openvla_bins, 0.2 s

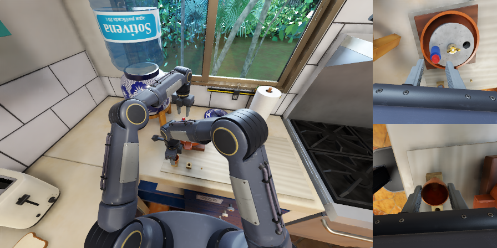R -64 184 697, 0 71 70, 19 -69 70, 47. L -18 -62 742, 0 71 71, 90 30 -30, 41. Base. Camera 695, 0 -71 -71

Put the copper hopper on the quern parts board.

128 128 128 128 128 128 149 128 128 128 128 128 128 95 128 128 128
